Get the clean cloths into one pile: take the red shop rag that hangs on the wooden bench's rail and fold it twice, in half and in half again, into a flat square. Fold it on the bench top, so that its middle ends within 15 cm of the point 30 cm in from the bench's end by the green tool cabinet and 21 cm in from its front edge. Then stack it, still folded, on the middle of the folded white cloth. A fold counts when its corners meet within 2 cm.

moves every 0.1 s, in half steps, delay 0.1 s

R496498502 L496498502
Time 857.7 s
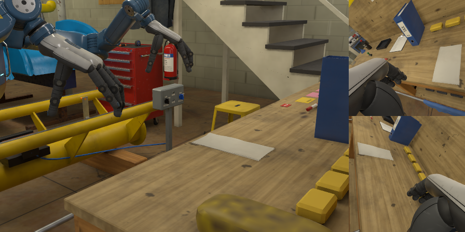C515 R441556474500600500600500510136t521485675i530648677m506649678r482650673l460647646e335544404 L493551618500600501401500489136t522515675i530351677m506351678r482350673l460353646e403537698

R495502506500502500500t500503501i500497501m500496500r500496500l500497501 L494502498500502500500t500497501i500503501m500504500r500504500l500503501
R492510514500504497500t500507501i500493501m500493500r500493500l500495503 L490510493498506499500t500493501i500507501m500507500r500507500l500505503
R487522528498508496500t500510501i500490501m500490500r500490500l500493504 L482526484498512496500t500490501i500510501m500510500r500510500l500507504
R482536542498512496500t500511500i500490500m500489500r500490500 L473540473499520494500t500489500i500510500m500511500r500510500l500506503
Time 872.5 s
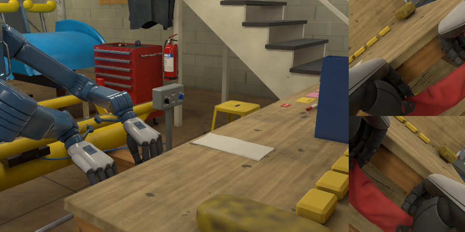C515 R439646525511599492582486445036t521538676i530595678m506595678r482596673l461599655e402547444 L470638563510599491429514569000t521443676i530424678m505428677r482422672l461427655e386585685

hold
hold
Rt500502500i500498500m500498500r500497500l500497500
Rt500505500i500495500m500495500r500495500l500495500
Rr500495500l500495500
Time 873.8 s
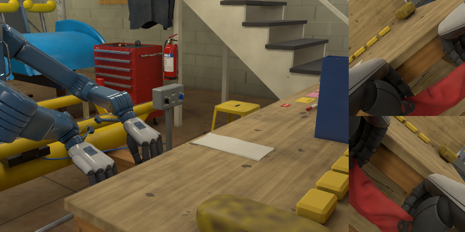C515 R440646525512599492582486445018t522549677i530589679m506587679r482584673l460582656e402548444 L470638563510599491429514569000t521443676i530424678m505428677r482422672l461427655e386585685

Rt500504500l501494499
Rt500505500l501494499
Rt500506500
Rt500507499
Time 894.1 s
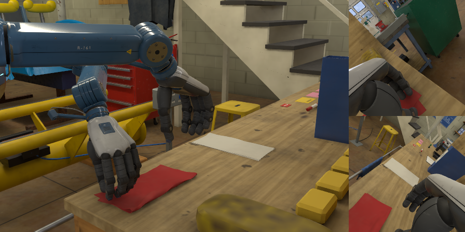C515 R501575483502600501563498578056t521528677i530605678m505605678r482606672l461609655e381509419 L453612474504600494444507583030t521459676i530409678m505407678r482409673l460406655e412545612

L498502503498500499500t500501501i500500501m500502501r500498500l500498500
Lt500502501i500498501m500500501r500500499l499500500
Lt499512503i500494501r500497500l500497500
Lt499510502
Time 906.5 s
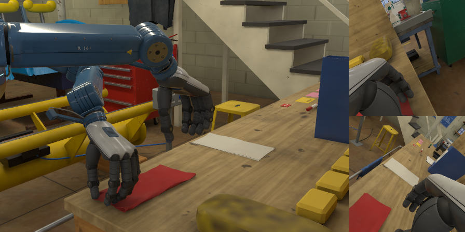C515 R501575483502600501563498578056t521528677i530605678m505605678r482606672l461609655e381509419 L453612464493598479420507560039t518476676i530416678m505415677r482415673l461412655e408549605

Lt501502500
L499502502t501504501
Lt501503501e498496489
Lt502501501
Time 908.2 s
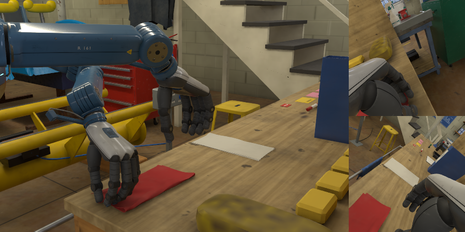C515 R501575483502600501563498578056t521528677i530605678m505605678r482606672l461609655e381509419 L453612464493598479420507560017t523454677i530416678m505416677r482415673l461412655e408549605

L500500510498494496500
L503500510497496498500
L506500512
L508500513
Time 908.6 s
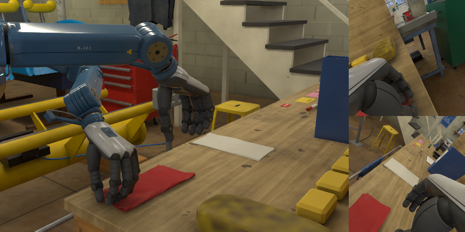C515 R501575483502600501563498578056t521528677i530605678m505605678r482606672l461609655e381509419 L454612465497597476418511556017t524454677i530416678m505416677r482415673l461412655e408550607

L507500510
L504500508
L501500506501500498500t499500500
hold
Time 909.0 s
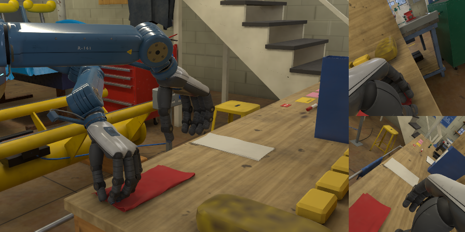C515 R501575483502600501563498578056t521528677i530605678m505605678r482606672l461609655e381509419 L455612466497597476418511556016t525454677i530416678m505416677r482415673l461412655e409551608

L499500504
hold
Lt496497499i500501500m500501500r500502500l500502500
Lt496494499i500504500m500504500r500505500l500505500
Lr500505500
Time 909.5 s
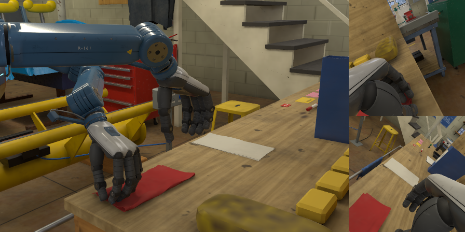C515 R501575483502600501563498578056t521528677i530605678m505605678r482606672l461609655e381509419 L455612466497597476418511556014t523452677i530417678m505416677r482416673l461413655e409550608

Lt499496500i500504500m500504500r500505500l500505500
Lt500497500i500504500m500504500r500505500l500505500
Lt500497500i500504500m500504500r500505500l500505500
Lt500497500i500505500m500504500r500505500l500505500
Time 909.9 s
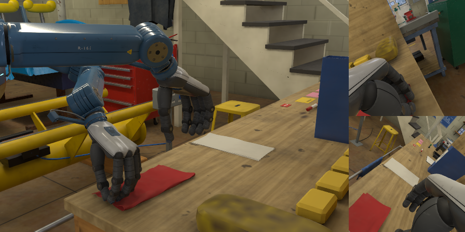C515 R501575483502600501563498578056t521528677i530605678m505605678r482606672l461609655e381509419 L456612466498597477418512556003t521446676i530422678m505422677r483423673l461420655e409550608

Lt500497500i500505500m500504500r500505500l500505500
Lt500497500i500505500m500504500r500505500l500505500
Lt500496500i500505499m500504500
Lt500496500m500504500
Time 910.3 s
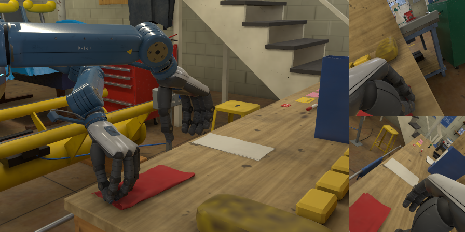C515 R501575483502600501563498578056t521528677i530605678m505605678r482606672l461609655e381509419 L456612466498597477418512556000t521444677i530427679m505426677r483429673l461426655e409550608

Lt500495500m500504500
Lt500493499
Lm501500500
Lt500491497i499505499m501503499
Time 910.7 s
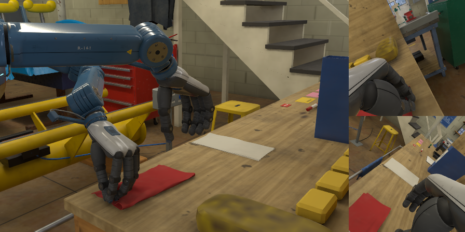C515 R501575483502600501563498578056t521528677i530605678m505605678r482606672l461609655e381509419 L456612466498597477418512556000t522443678i531427678m505428678r483430673l461427655e409550608

Lt501484494i499508497m501505498
Lt501479492i498512495m500507497
hold
hold
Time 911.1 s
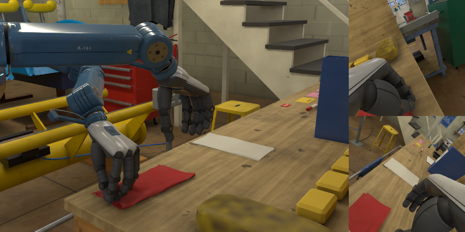C515 R501575483502600501563498578056t521528677i530605678m505605678r482606672l461609655e381509419 L456612467498597477418512556000t522441677i530428678m505428678r483430673l461427655e409550608

Li499511496
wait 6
L498496503
L496490505
L496484505
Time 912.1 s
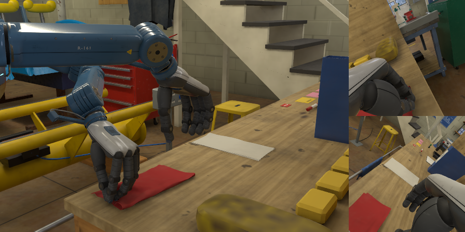C515 R501575483502600501563498578056t521528677i530605678m505605678r482606672l461609655e381509419 L456611467498597477418512556000t521441677i530428678m505428678r483430673l461427655e409550609

L495478504
L495476504
L495476506
L496480505
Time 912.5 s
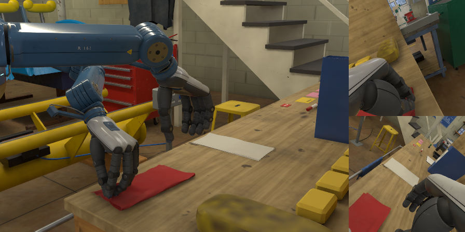C515 R501575483501600501563498578056t521528677i530605678m505605678r482606672l461609655e381509419 L455608467498597476418512556000t521441677i530428678m505428678r483430673l461427655e410549609

L498486503
hold
hold
L498496503
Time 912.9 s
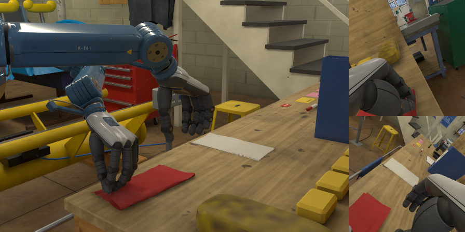C515 R501575483501600501563498578056t521528677i530605678m505605678r482606672l461609655e381509419 L455605467498597476418512556000t521441677i530428678m505428678r483430673l461427655e410548610

hold
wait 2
L494494505
L489492509e503494500
L485490514
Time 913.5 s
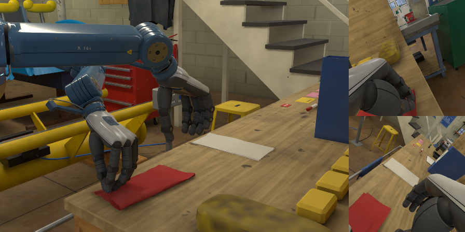C515 R501575483501600501563498578056t521528677i530605678m505605678r482606672l461609655e381509419 L454605468498597476418512556000t521441677i530428678m505428678r483430673l461427655e410548611

L482490514
L481494513
L483498513
L486502512
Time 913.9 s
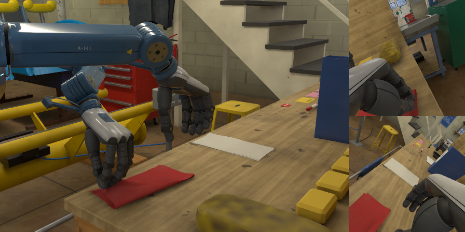C515 R501575483502600501563498578056t521528677i530605678m505605678r482606672l461609655e381509419 L451604471498597476418512556000t521441677i530428678m505428678r483430673l461427655e411547614

L487502511
L490500507
hold
hold
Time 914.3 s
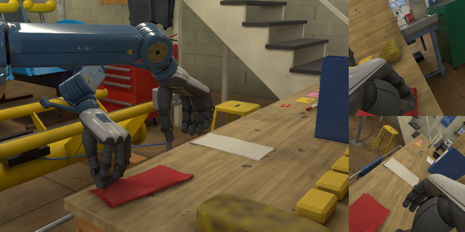C515 R501575483501600501563498578056t521528677i530605678m505605678r482606672l461609655e381509419 L449604472498597476418512556000t521441677i530428678m505428678r483430673l461427655e412548616

hold
L495500504
L491502509
L489506512
L489510512
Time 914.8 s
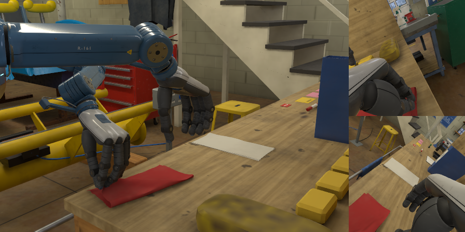C515 R501575483501600501563498578056t521528677i530605678m505605678r482606672l461609655e381509419 L449605473498597476418512556000t521441677i530428678m505428678r483430673l461427655e412549617

L491514509
L494516508
L495514506
L496512505
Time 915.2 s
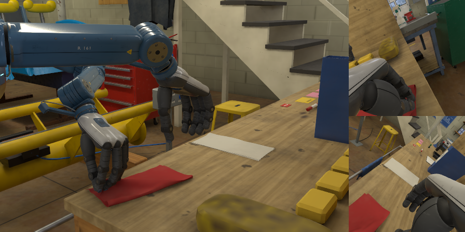C515 R501575483502600501563498578056t521528677i530605678m505605678r482606672l461609655e381509419 L447609475498597476418512556000t521441677i530428678m505428678r483430673l461427655e411551618

hold
L498500503
hold
hold
L499500502502504504500
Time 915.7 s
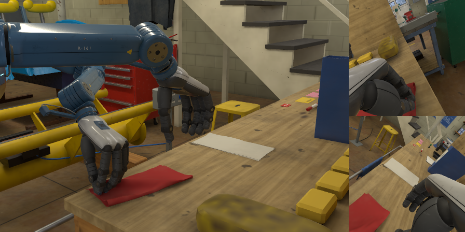C515 R501575483501600501563498578056t521528677i530605678m505605678r482606672l461609655e381509419 L447610475498597476418512556000t521441677i530428678m505428678r483430673l461427655e411552619

L500504500505506506500e501486486
L500504500505506506500
L498502499504506505500
L499500502502504504500
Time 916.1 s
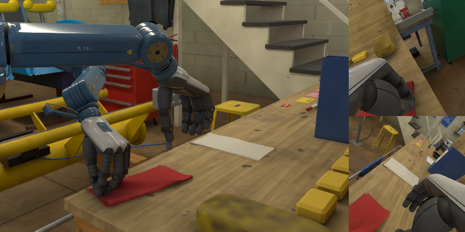C515 R501575483502600501563498578056t521528677i530605678m505605678r482606672l461609655e381509419 L447611475492598480420506560000t521441677i530428678m505428678r483430673l461427655e411550617

hold
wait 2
Lt500503499
Lt500504500
Lt499508501
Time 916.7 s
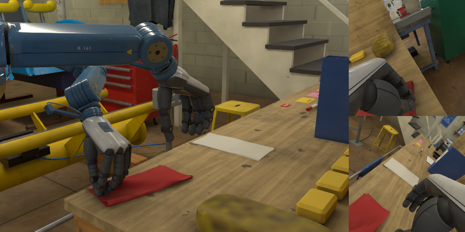C515 R501575483502600501563498578056t521528677i530605678m505605678r482606672l461609655e381509419 L447611475491598481421505561000t522442677i530428678m505429678r483430673l461427655e411550617

Lt498510501
Lt498509501m501502499
Lt499509501
Lt499511501
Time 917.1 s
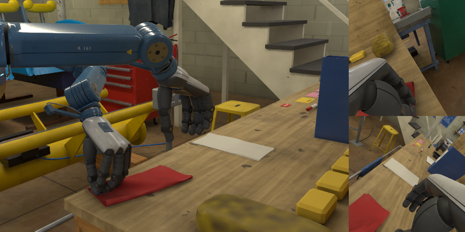C515 R501575483501600501563498578056t521528677i530605678m505605678r482606672l461609655e381509419 L447612475491598481421505561000t520453678i529436675m506434676r483430673l461427655e411550617

Lt499511501
Lt498510500
Lt498511500
Lt498511500
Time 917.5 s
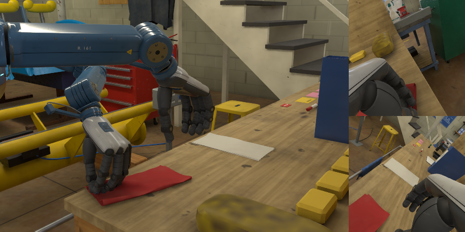C515 R501575483502600501563498578056t521528677i530605678m505605678r482606672l461609655e381509419 L447611475491598481421504561005t519462678i529438674m506434676r483430673l461427655e411549617

Lt497513500
Lt497513500
Lt497513499
Lt497513499
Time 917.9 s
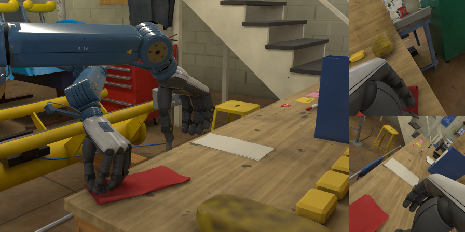C515 R501575483502600501563498578056t521528677i530605678m505605678r482606672l461609655e381509419 L447611475491598481421504561016t517473678i529438674m506434676r483430673l461427655e411549617

Lt498511499
hold
hold
hold
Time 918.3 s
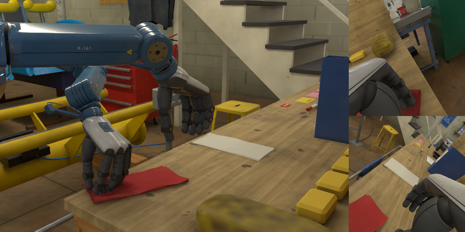C515 R501575483501600501563498578056t521528677i530605678m505605678r482606672l461609655e381509419 L447611475490598481421504561027t515485677i529438674m506434676r483430673l461427655e411549617

hold
L499500502502506501500
L499500502504512505500
L499500502504510505500
hold
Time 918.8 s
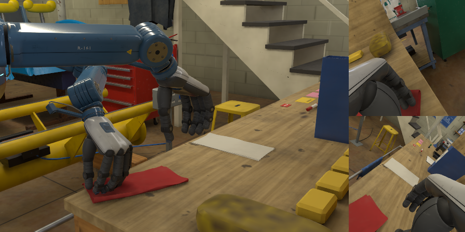C515 R501575483502600501563498578056t521528677i530605678m505605678r482606672l461609655e381509419 L447612475488598483423501564029t515487677i529438674m506434676r483431672l461427655e412548616

L498498503
hold
Li500496501m500496500r501496500l500497500
hold
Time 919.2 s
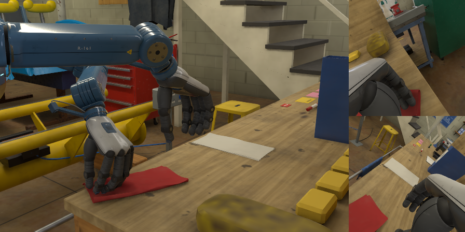C515 R501575483501600501563498578056t521528677i530605678m505605678r482606672l461609655e381509419 L447612475486598484424500565030t515487677i529438674m506434676r483431672l461427655e412548615

Lm500496500l498494502
Li499496501m500496500r501496500l498493502
Lm500496500l498493502
Li499496501m500496500r501496500
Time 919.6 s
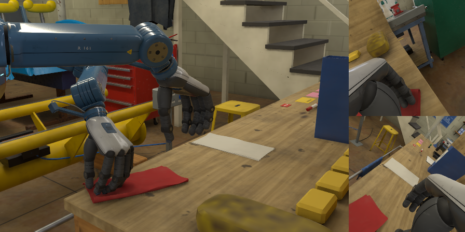C515 R501575483502600501563498578056t521528677i530605678m505605678r482606672l461609655e381509419 L447612475486598484424500565034t515487677i529434675m506429675r484427672l459421657e412548615

Li500496501m500496500r500496500l500495500
Lm500496500l500496500
Lt500499500i500496501m500496500r500496500l500496500
Li500496501m500496500r500496500l500494500
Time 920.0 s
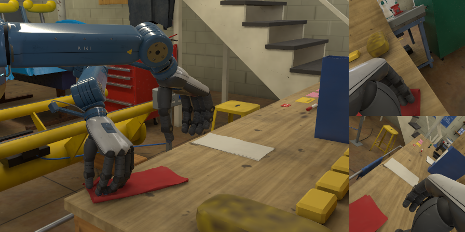C515 R501575483501600501563498578056t521528677i530605678m505605678r482606672l461609655e381509419 L447612475486598484424500565040t515487677i528429677m506424675r485423672l459414657e412548615

Lm500496500l500494500
Li500496501m500496500r499496500l500494500
Lt500499500i500496501m500496500r499496500l500493500
Lm500496500l500493500
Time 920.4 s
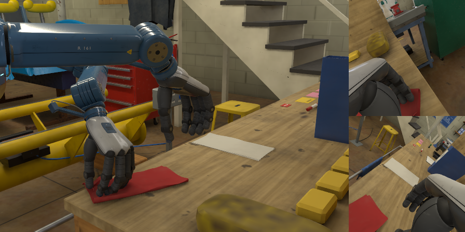C515 R501575483502600501563498578056t521528677i530605678m505605678r482606672l461609655e381509419 L447612475486598484424500565044t515487677i528425678m506419675r484418672l459407657e412548615

Li500496501m500496500r500496500l500493500
L497498500502500501500t500499500m500496500r500496500l500493500
Li500496500m500495500r500495500l501494500
Lt500499500i501496501m500495501r500495501l501494499
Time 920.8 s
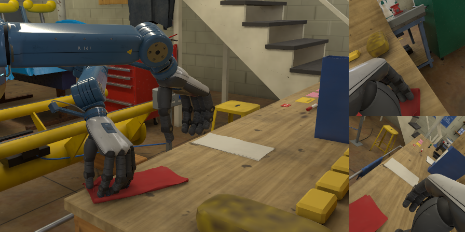C515 R501575483502600501563498578056t521528677i530605678m505605678r482606672l461609655e381509419 L447612475486598485424499565048t515486677i528420679m506414675r484414671l459398657e412548615

Li501496500m500494501r500494501l501495499
Lt500499499i500496500m500494501r500494501l502495499
Li500496500m500494501r500494501l501494499
Lt500499500m500494501r499494501l501494499
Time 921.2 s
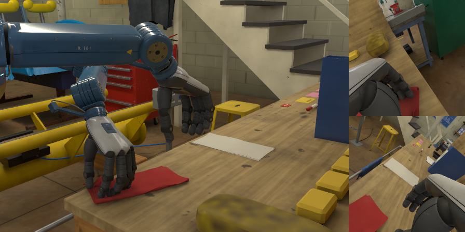C515 R501575483502600501563498578056t521528677i530605678m505605678r482606672l461609655e381509419 L447612475486598485424499565052t515485677i529415679m506407676r484408672l460391656e412548615

Lt500499500i500496500m500494501r499494501l500495499
Li500496500m500494501r499494500l500496499
Lm500494501r500494500
Lt500499500i500496500m500494501r500494500
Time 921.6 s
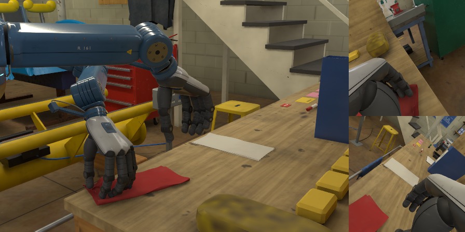C515 R501575483502600501563498578056t521528677i530605678m505605678r482606672l461609655e381509419 L447612475486598485424499565057t515484676i529410679m506401677r483402672l461385655e412548615

Li500496500m500494501r500494501
Lm500494501r500493501
Li500496500m500494501r499494500
Li500496500m499494501r499494500
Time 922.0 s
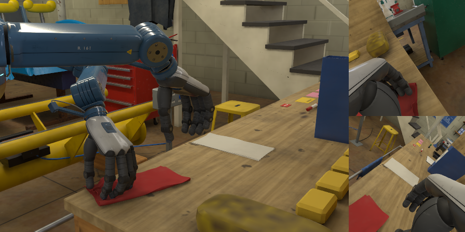C515 R501575483502600501563498578056t521528677i530605678m505605678r482606672l461609655e381509419 L447612475486598485424499565061t515483676i529406679m506395677r483395673l461383655e412548615

Lm499494501r499494500
Li501496500m500494501r500494500
Li501496500
Lm500496500
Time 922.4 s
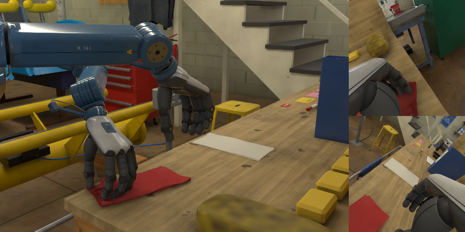C515 R501575483502600501563498578056t521528677i530605678m505605678r482606672l461609655e381509419 L447611475486598485424500565065t515483676i529401679m506391678r482388673l461383655e412548615

Li500496499
Li500496499
hold
Li500495500
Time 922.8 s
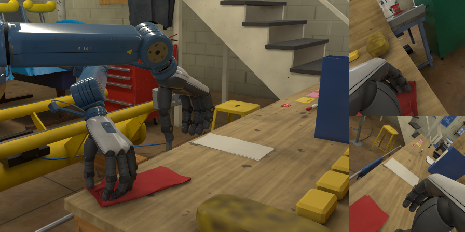C515 R501575483501600501563498578056t521528677i530605678m505605678r482606672l461609655e381509419 L447612475486598485424500565069t515483676i530396678m506388677r482386672l461383655e412548615

L500502500502498501500i500495500
L505502496502496501500i500495500
L511500491502492501500i500495500
L519500487502490501500r499498501
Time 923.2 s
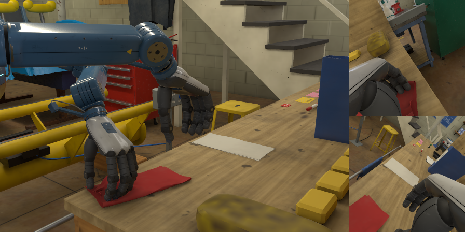C515 R501575483502600501563498578056t521528677i530605678m505605678r482606672l461609655e381509419 L448612474486598485423499564072t515483676i530391678m506389677r483387672l461383655e411547614

L522502484502488501500r499499501
L520502482502486501500
L522502484502486501500r500497500
L521502485502488501500r500495500e488490455
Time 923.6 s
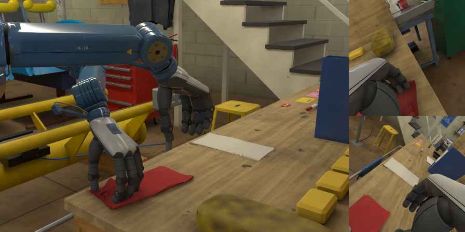C515 R501575483502600501563498578056t521528677i530605678m505605678r482606672l461609655e381509419 L453611471487598485418498557074t515483676i530387678m506388677r482388673l461383655e410546607

L517502487502490501500r500493500
L514502488502492501500r500493501
L509502494500494500500
L504502498r499498501
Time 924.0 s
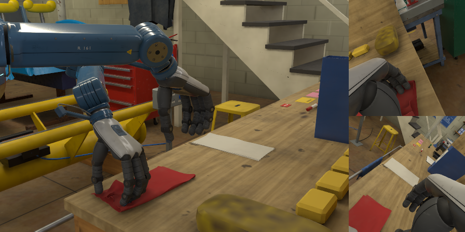C515 R501575483502600501563498578056t521528677i530605678m505605678r482606672l461609655e381509419 L457611467487598485414496551073t515483676i530387678m506389677r483384672l461383655e408544601

L502494501r499500501
L502484501500498503500r498503500e498482486
L505464511497504500500r499504500e510474507
L507442527492516494500r500502499e523478544
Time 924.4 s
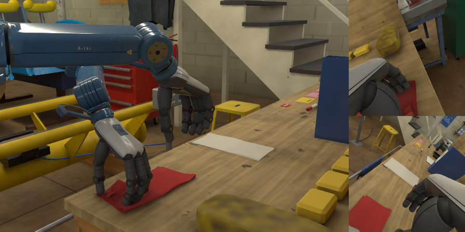C515 R501575483501600501563498578056t521528677i530605678m505605678r482606672l461609655e381509419 L458610467487598485413496549074t515483676i530387678m506387678r482384673l461383655e408542600

L511438540487522493500r501500500
L511444540487526493500e522486558
L508456530489526495500r501500500e516484546
L503466520489524495500e509496539
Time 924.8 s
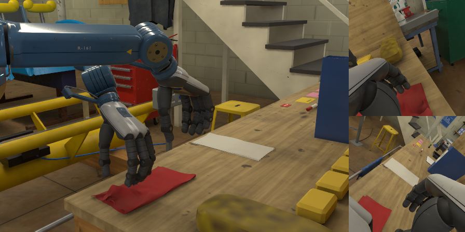C515 R501574483502600501563498578056t521528677i530605678m505605678r482606672l461609655e381509419 L461599473490598480421505561074t515483676i530387678m506387678r482386673l461383655e414538613

L499480512490518497500e505508521
L498490506
hold
hold
